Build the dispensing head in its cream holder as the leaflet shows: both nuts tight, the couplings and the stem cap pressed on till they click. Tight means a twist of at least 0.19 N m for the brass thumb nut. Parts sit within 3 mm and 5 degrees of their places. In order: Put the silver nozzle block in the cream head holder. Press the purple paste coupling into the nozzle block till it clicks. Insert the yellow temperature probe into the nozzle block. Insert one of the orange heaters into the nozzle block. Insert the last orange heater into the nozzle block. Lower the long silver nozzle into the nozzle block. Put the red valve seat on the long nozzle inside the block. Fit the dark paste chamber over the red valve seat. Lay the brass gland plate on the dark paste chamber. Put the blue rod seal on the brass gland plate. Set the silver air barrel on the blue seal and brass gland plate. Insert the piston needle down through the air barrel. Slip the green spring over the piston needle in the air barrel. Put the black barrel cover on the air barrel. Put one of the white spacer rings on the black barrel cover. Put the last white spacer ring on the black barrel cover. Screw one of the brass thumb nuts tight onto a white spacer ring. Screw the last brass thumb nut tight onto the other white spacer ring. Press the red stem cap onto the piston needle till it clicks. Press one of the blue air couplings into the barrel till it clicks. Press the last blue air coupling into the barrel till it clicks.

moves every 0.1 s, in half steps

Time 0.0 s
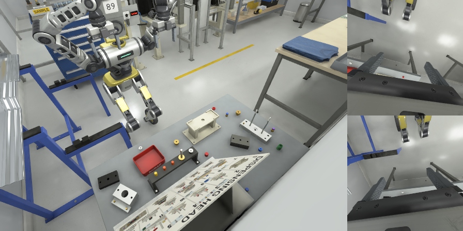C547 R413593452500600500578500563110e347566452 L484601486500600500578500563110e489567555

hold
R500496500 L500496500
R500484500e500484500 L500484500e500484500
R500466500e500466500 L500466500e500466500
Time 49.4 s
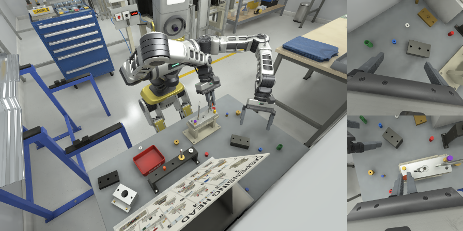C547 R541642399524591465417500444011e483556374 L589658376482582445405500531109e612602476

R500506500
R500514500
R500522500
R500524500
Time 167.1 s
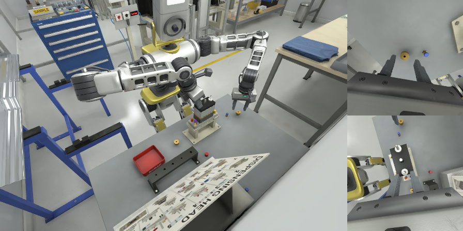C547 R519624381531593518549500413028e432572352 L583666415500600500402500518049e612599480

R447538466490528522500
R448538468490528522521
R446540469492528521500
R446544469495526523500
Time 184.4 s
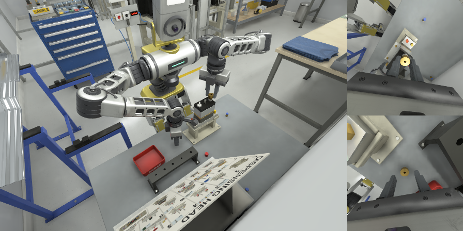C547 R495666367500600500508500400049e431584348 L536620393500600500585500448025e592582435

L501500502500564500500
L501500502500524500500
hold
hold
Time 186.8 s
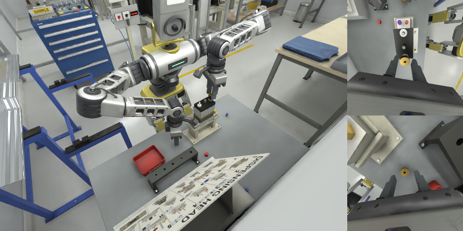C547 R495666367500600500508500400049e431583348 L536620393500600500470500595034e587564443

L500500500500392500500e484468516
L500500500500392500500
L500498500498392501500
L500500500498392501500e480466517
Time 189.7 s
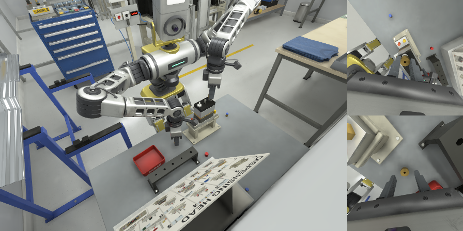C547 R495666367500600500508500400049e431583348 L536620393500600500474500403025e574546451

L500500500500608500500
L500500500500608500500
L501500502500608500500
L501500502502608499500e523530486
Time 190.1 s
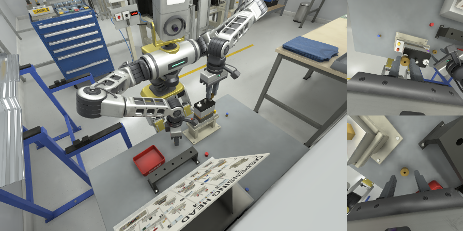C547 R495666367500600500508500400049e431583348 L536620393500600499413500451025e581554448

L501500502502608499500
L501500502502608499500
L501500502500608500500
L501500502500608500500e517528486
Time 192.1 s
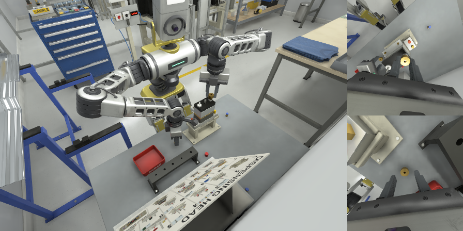C547 R495666367500600500508500400049e431583348 L536621393500600500597500475023e592581436

L501500502500602500500
L501500502500564500500
hold
hold
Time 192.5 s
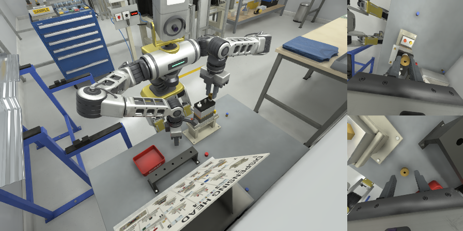C547 R495666367500600500508500400049e431583348 L536621393500600500567500426023e592584435

hold
L503500501499500498511
hold
hold
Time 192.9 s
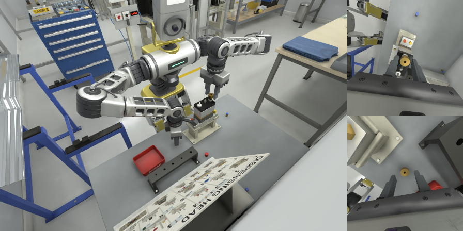C547 R495666367500600500508500400049e431583348 L536621393500600500566499425034e592584435

hold
L498500501500476500500
L498500501501432502500
L500500500501402502500e499476511
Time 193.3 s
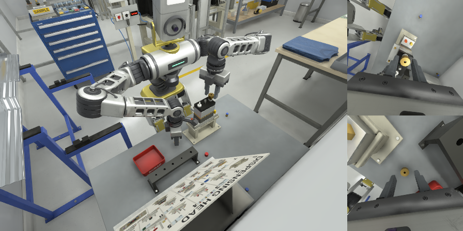C547 R495666367500600500508500400049e431583348 L536621393500600500581500442034e592583435

L502500499500392500500
L500500500500392500500
L498500501500392500500
L500500500500392500500e495472512
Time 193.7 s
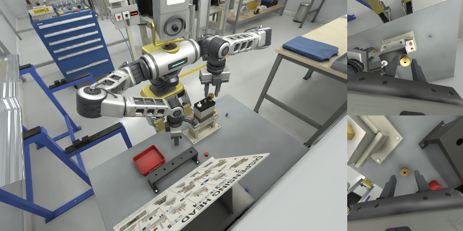C547 R495666367500600500508500400049e431583348 L536621393500600500598500517034e591578437

L500500500500392500500
L502498499500392500500
L500500500500392500500e494470514
L500500500498390501500
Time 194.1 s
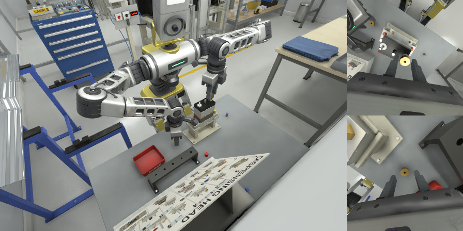C547 R495666367500600500508500400049e431583348 L536621393500600500556500583034e590571440

L500500500500390500500
L500500500500392500500
L500500500500392500500e488468514
L500498500500392500500
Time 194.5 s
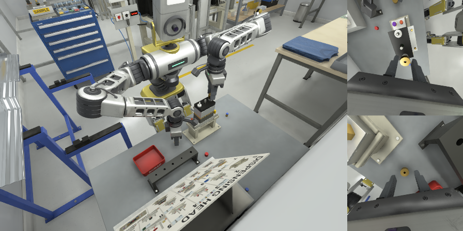C547 R495666367500600500508500400049e431583348 L536621393500600500479500598034e588565443

L500498500498392501500
L500500500498392501500
L500500500500392500500e480466517
L500500500500392500500
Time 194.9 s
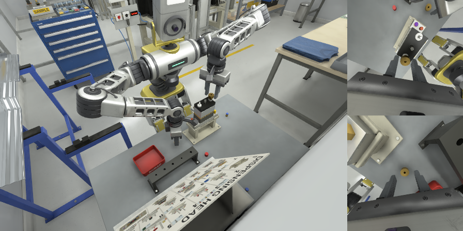C547 R495666367500600500508500400049e431584348 L536621393500600500421500562034e585559446

L500500500500392500500
L500500500500392500500
L500500500500392500500e471464515
L500498500500392500500
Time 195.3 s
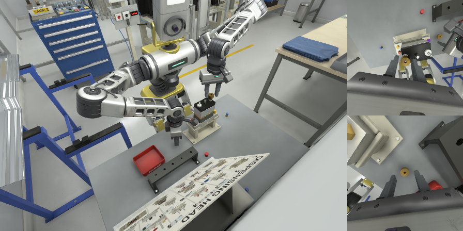C547 R495666367500600500508500400049e431583348 L536621393500600500403500477034e579552449

L498500501500392500500
L500500500500392500500
L500500500500392500500
L500500500500392500500e455466516
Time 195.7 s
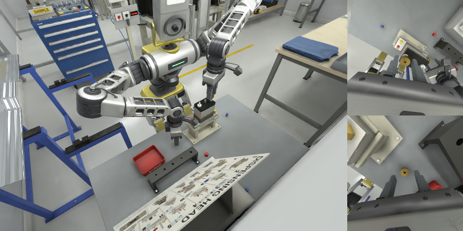C547 R495666367500600500508500400049e431583348 L536621393500600500441500419034e572545452

L500500500500392500500e464476512
L500498500500392500500e487492504
L500500500500392500500e489492504
L500500500500416500500
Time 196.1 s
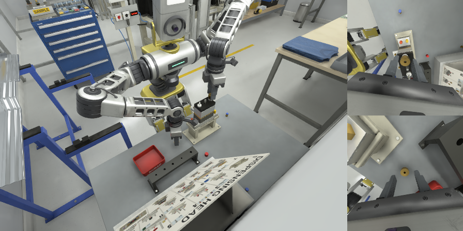C547 R495666367500600500508500400049e431583348 L536621393500600500526500404034e567542453

L500500500500458500500
L500500500
hold
hold
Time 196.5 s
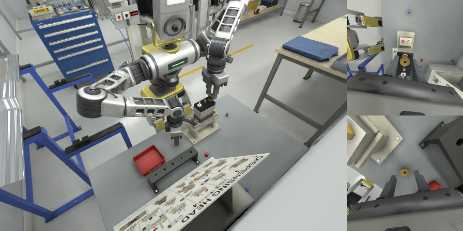C547 R495666367500600500508500400049e431583348 L536621393500600500544500410034e565541454

L500500500500500500466
hold
hold
hold
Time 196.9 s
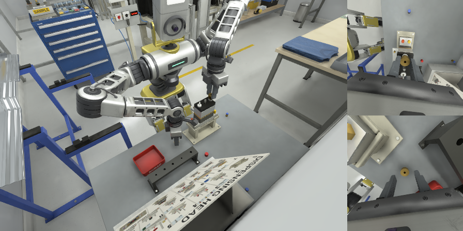C547 R495666367500600500508500400049e431583348 L536621393500600500544500410025e565541454

L500500500500524500500
L500500500500566500500
L500500500500598500500
L500500500500608500500
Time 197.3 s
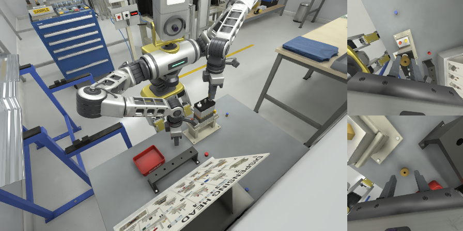C547 R495666367500600500508500400049e431583348 L536621393500600500504500400025e571544452

L500500500500608500500
L500500500500608500500
L500500500500608500500
L500500500500608500500
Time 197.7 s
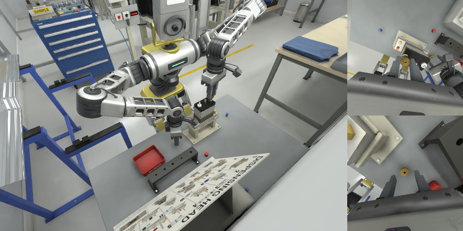C547 R495666367500600500508500400049e431583348 L536621393500600500424500435025e579551449

L500500500500608500500e525530486
L500500500500608500500
L500500500500608500500
L501500502500608500500
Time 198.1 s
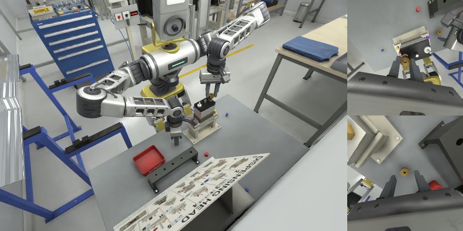C547 R495666367500600500508500400049e431583348 L536621393500600500400500509025e584558446

L501500502500608500500e515528487
L501500502500610500500
L500500500500610500500
L500500500500608500500
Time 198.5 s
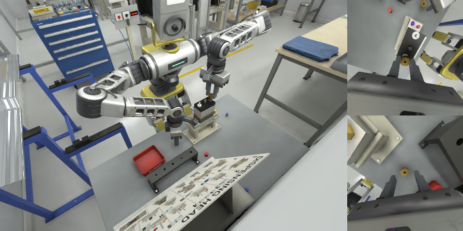C547 R495666367500600500508500400049e431583348 L536621393500600500437500578025e588565443

L500500500500608500500e509526489
L501500502500608500500
L500500500500608500500
L500500500500608500500
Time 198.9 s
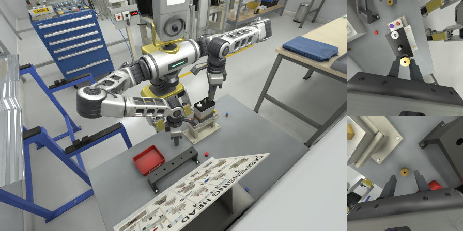C547 R495666367500600500508500400049e431584348 L536621393500600500502500600025e590571440

L500500500500608500500e505524488
L500500500500608500500
L500500500500610500500
L500500500500610500500
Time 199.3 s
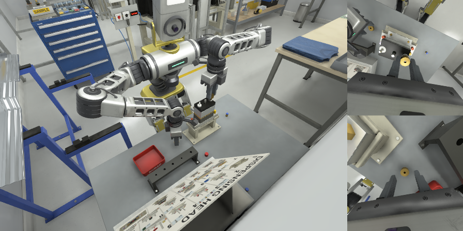C547 R495666367500600500508500400049e431584348 L536621393500600500573500568025e591577438

L500500500500608500500e503520491
L500500500500608500500
L500500500500608500500e499504498
L500500500500608500500e501498502
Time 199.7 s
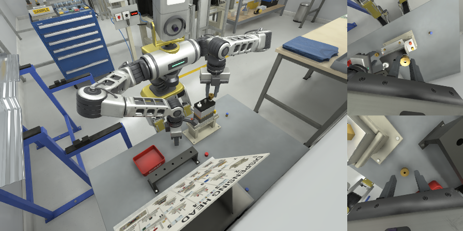C547 R495667367500600500508500400049e431583348 L536621393500600500600500495025e592581436

L500500500500608500500
L500500500500610500500
L500500500500586500500
L500500500500542500500
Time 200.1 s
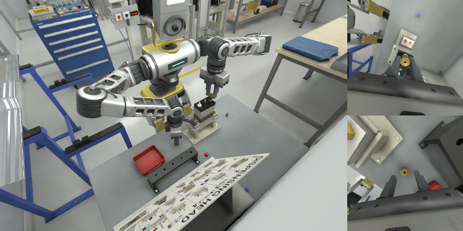C547 R495666367500600500508500400049e431583348 L536621393500600500570500429025e592584434

hold
hold
L500500500500500500510
hold
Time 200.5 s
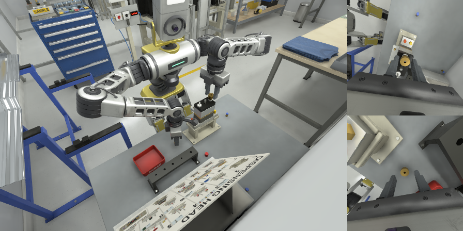C547 R495666367500600500508500400049e431583348 L536621393500600500567500426033e592584434

hold
hold
L500500500500492500500
L500500500500456500500e500486506
L500500500500416500500
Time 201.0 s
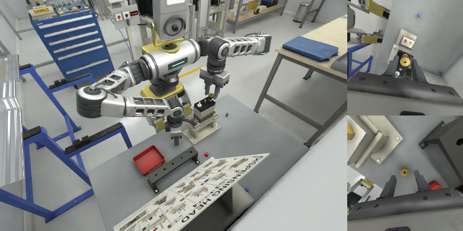C547 R495666367500600500508500400049e431583348 L536621393500600500571500430035e592583435

L500500500500396500500
L500500500500392500500e497474511
L500500500500392500500
L500498500500392500500
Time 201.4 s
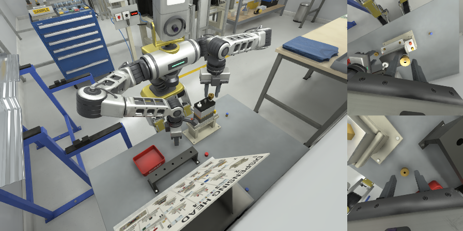C547 R495667367500600500508500400049e431584348 L536621393500600500600500497035e591578437

L500500500500390500500
L500500500500390500500e496470514
L500500500500392500500
L500498500500392500500
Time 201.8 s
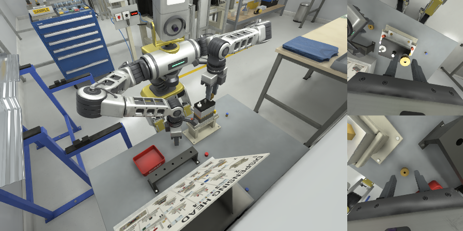C547 R495666367500600500508500400049e431583348 L536621393500600500564500577035e590572439

L500500500500392500500
L500500500498392501500e490468516
L501500502500392500500
L500498500500392500500
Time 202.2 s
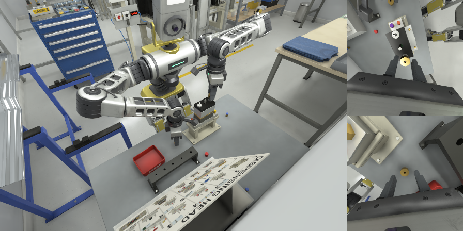C547 R495666367500600500508500400049e431583348 L536621393500600500499500600035e588566442

L500500500500392500500
L500500500500392500500e484466516
L500500500500392500500
L500500500500392500500
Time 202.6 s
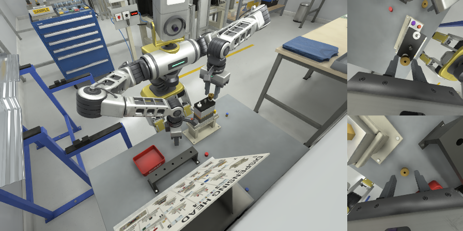C547 R495666367500600500508500400049e431583348 L536621393500600500421500562035e585560445

L500500500500392500500
L500500500500392500500e474464517
L500500500500390500500
L500500500499390498500
